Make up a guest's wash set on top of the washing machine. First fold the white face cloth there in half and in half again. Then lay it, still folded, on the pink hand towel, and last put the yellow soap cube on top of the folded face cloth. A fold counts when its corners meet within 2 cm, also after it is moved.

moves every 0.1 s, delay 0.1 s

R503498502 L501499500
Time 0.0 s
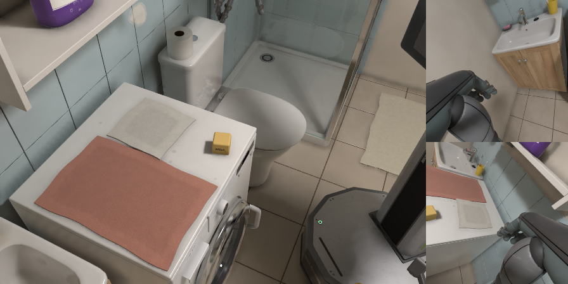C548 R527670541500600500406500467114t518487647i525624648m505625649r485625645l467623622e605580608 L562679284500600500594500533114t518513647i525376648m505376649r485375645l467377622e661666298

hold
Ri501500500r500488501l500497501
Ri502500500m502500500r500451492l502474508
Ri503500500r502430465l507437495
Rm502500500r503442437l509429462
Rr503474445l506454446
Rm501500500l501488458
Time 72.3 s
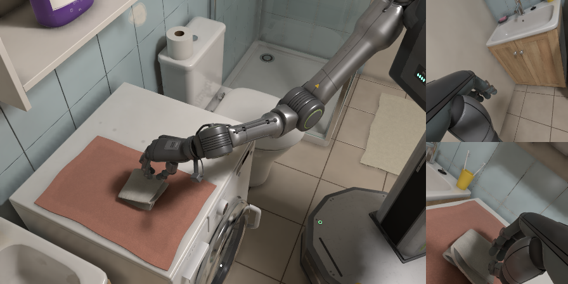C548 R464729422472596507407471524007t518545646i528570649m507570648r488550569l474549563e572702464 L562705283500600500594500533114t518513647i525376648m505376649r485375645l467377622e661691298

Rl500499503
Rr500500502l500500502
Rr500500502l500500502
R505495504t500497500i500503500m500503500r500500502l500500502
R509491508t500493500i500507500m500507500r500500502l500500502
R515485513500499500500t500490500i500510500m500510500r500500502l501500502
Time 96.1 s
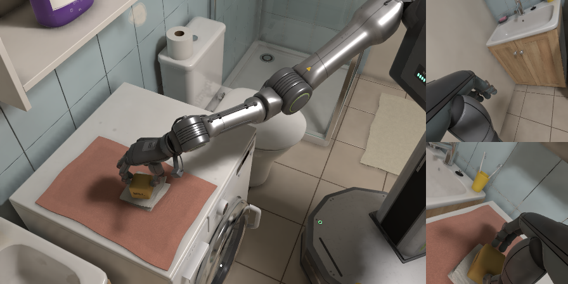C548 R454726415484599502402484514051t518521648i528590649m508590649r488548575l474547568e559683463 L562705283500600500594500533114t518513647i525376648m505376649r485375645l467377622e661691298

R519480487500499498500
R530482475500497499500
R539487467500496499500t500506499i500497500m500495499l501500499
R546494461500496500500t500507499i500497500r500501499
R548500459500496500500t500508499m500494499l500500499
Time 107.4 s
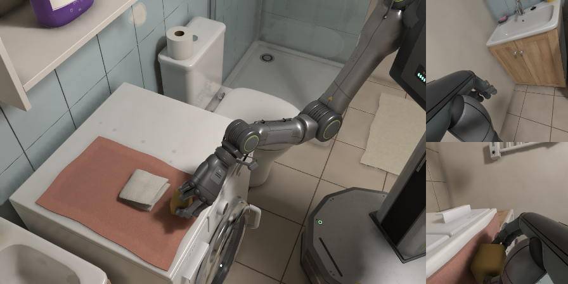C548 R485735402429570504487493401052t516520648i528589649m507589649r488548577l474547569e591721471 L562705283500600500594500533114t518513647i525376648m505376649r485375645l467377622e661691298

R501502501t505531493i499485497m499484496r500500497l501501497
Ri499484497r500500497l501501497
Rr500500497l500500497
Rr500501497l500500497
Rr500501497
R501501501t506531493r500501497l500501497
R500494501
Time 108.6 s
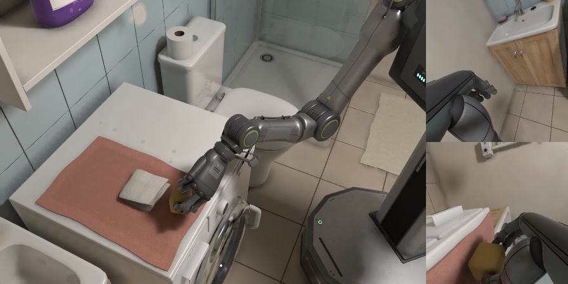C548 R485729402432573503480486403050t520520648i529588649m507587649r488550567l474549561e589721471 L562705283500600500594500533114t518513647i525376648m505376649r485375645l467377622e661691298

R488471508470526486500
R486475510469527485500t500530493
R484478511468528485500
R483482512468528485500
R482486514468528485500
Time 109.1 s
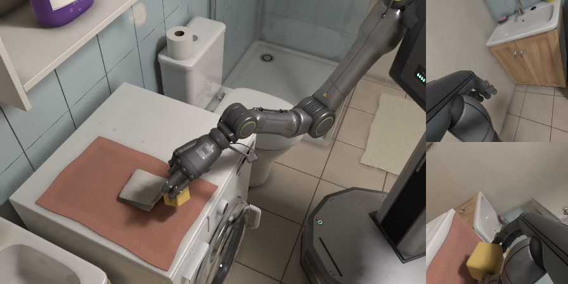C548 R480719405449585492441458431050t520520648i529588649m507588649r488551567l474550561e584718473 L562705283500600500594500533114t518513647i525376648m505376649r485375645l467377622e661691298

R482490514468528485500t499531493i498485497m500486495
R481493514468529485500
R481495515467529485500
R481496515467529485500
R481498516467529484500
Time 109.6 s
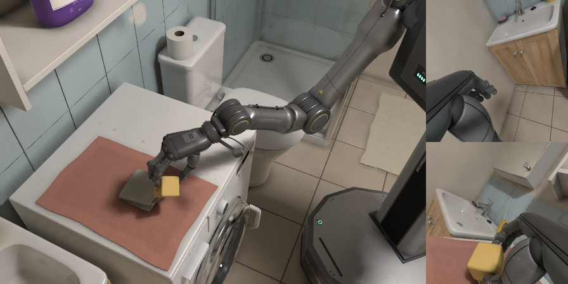C548 R473717409459588474416453473050t517520648i528588649m507588649r488551567l474550561e582717476 L562705283500600500594500533114t518513647i525376648m505376649r485375645l467377622e661691298

R481499516468529484500
R480500516468529484500
R479503517468529485500
R478505517469528485500
R478512517472525487500
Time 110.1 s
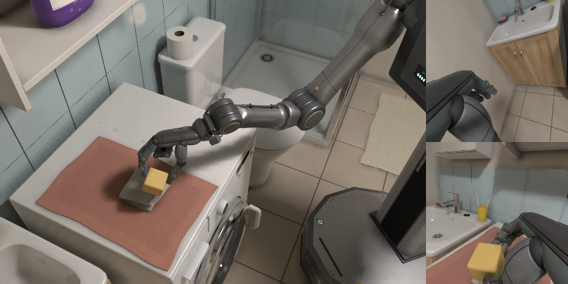C548 R466718413463580452407472524050t517521648i528588649m507588649r488551567l474550561e578715478 L562705283500600500594500533114t518513647i525376648m505376649r485375645l467377622e661691298

R479519516476521489500
R484526513484515492500
R489529509
R494526506
R496521504
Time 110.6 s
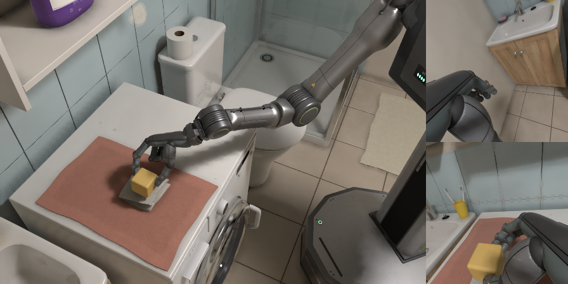C548 R458727418461571441413493550050t517521648i528588649m507589649r488551567l474550561e574714480 L562705283500600500594500533114t518513647i525376648m505376649r485375645l467377622e661691298

R498513503
hold
hold
R501500502
hold
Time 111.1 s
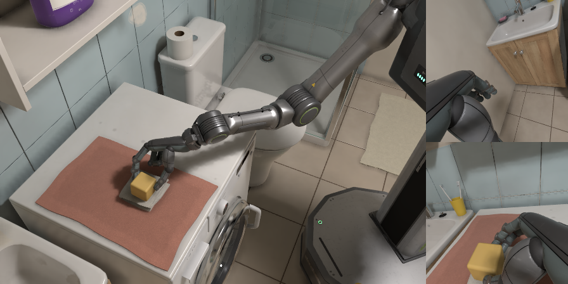C548 R458730418461571441414493550050t517521648i528588649m507589649r488551567l474550561e574714481 L562705283500600500594500533114t518513647i525376648m505376649r485375645l467377622e661691298

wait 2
Rt502523495i499489498m500488497
Rt501508499i500496499m500496499
Rt500499500i500501500m500501500
hold
Ri500501500m500501500
Rt499500500i500501500m500501500
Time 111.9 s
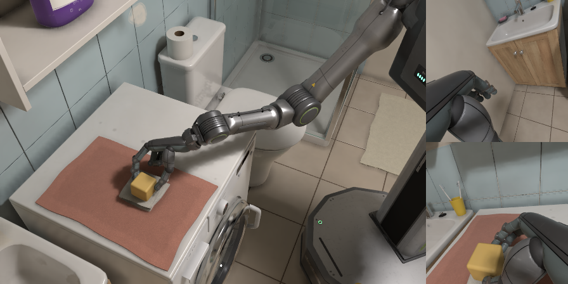C548 R458730418460571441414493550054t517518648i528590649m507590649r488551567l474550561e574714481 L562705283500600500594500533114t518513647i525376648m505376649r485375645l467377622e661691298

Rt500498500i500503500m500503500
Rt500494500i500506500m500506500r500498503l500498502
Rt500492500i500509500m500509500r500499504l500499504
Rt501491500i500510500m500510500r500497505l501497505
Rt501491500i500511500m500510500r500499507l501499506
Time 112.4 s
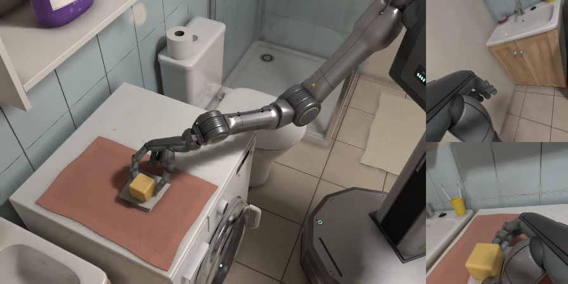C548 R458730418460571441414493550066t517513648i528596649m507596649r488550569l474548563e574714481 L562705283500600500594500533114t518513647i525376648m505376649r485375645l467377622e661691298

Rm501507500r500500505
Rr500501504l500501503
Rt500499500r500500502l500500502
Rr500500502
Rr500499502l501500501
Rl501500501
hold
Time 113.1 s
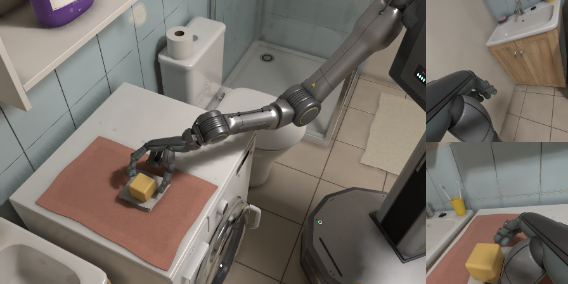C548 R458730418460571441414493550085t518504648i528607649m508607649r488548578l475547571e574714481 L562705283500600500594500533114t518513647i525376648m505376649r485375645l467377622e661691298

R501498501
R501497501
R501495502
R503491506
R505486511
R509479520
R512473526501498501500
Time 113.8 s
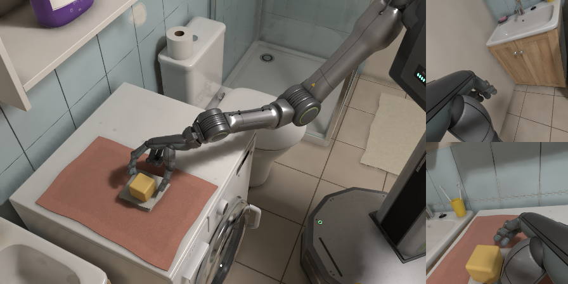C548 R458728419460571441414493550085t518504648i528607649m508607649r488548578l475547571e575714481 L562705283500600500594500533114t518513647i525376648m505376649r485375645l467377622e661691298

R512473527505490505500
R510478525510481508500
R508484523515474511500
R507487522517470513500
R507490522517469514500
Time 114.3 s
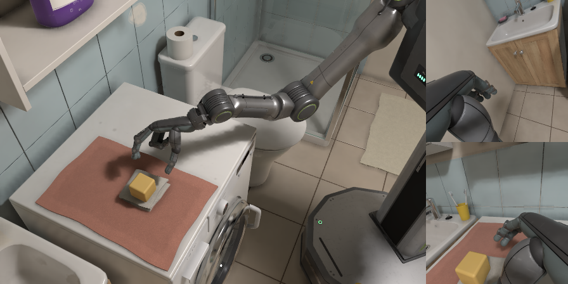C548 R462720428464573442408484536085t518504648i528607649m508607649r488548578l475547571e575718491 L562705283500600500594500533114t518513647i525376648m505376649r485375645l467377622e661691298

R507491522517468514500
R506492522517468514500
R506495523517468514500
R506496523517468514500
R506498523517468514500
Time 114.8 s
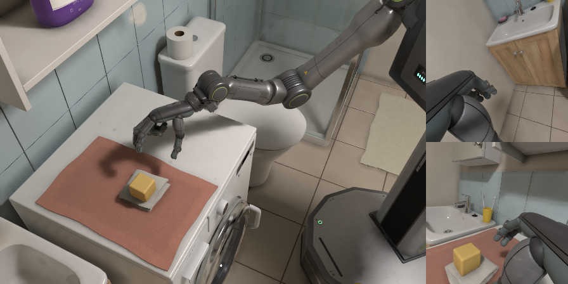C548 R465718437474582448409462486085t518504648i528607649m508607649r488548578l475547571e571717509 L562705283500600500594500533114t518513647i525376648m505376649r485375645l467377622e661691298

R506498523517468514500
R506499523517469513500
R506499523517469513500
R506499522516470512500
R506499519514474511500
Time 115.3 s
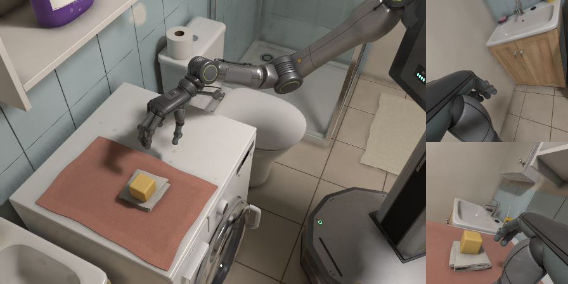C548 R467718445478588459431456442085t518504648i528607649m508607649r488548578l475547571e565711521 L562705283500600500594500533114t518513647i525376648m505376649r485375645l467377622e661691298

R505499515512478509500
R504499510508486506500
R502499506
hold
hold
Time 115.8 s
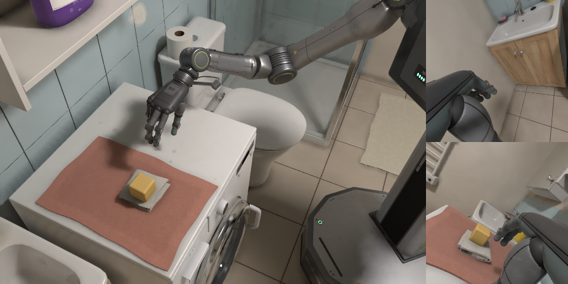C548 R468718450478591465451459423085t518504648i528607649m508607649r488548578l475547571e562708524 L562705283500600500594500533114t518513647i525376648m505376649r485375645l467377622e661691298

hold
hold
hold
hold
hold
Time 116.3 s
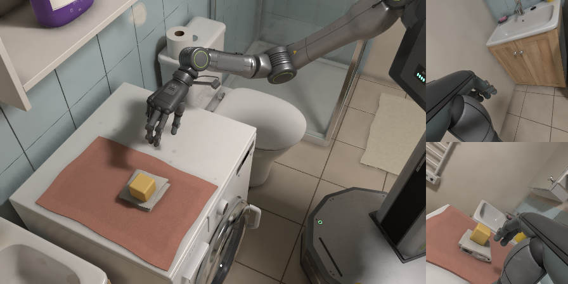C548 R468718450478591466451459423085t518504648i528607649m508607649r488548578l475547571e562708524 L562705283500600500594500533114t518513647i525376648m505376649r485375645l467377622e661691298

hold
hold
hold
hold
hold
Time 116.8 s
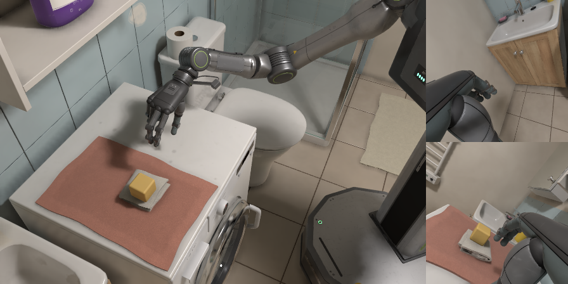C548 R468718450478591466451459423085t518504648i528607649m508607649r488548578l475547571e562708524 L562705283500600500594500533114t518513647i525376648m505376649r485375645l467377622e661691298

done
